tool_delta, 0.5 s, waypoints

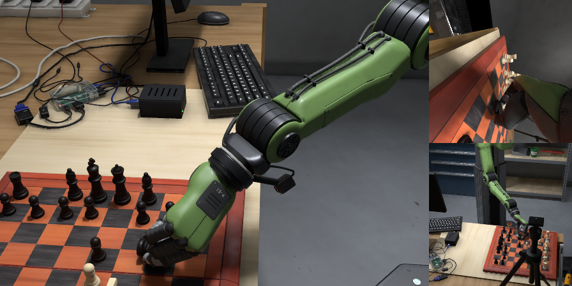R -90 472 439, -73 66 16, -21 0 -98, 7, tips 15 30 124, 16 60 125, 7 44 66, -10 42 59. Camera 1291, -1 56 83, 100 2 0

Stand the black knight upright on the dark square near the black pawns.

R495499499513525514493t501507498i501493498m500500500r500500500
